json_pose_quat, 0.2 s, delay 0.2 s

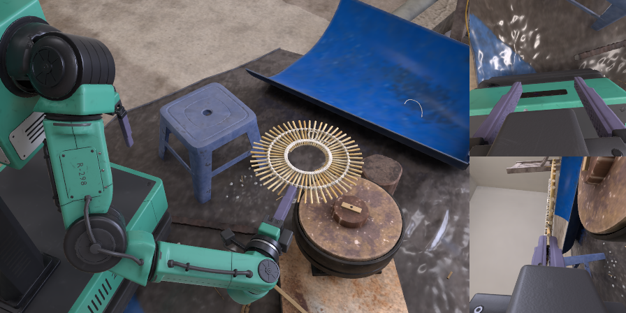R 265 -492 269, 100 -5 0, 0 0 -100, 3. L 271 -33 275, 0 0 -100, 0 -100 0, 80. Camera -291 -615 1014, 61 28 -74, 38 -92 -3
{"right": {"position": [0.265, -0.492, 0.269], "rotation": [0.485, -0.488, 0.514, -0.513], "gripper": 0.003}, "left": {"position": [0.271, -0.033, 0.275], "rotation": [0.001, -1.000, 0.001, 0.001], "gripper": 0.080}}

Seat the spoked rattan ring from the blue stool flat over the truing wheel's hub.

{"right": {"position": [0.216, -0.562, 0.252], "rotation": [0.413, -0.413, 0.573, -0.575], "gripper": 0.000}, "left": {"position": [0.270, -0.033, 0.275], "rotation": [0.000, -1.000, 0.000, 0.001]}}
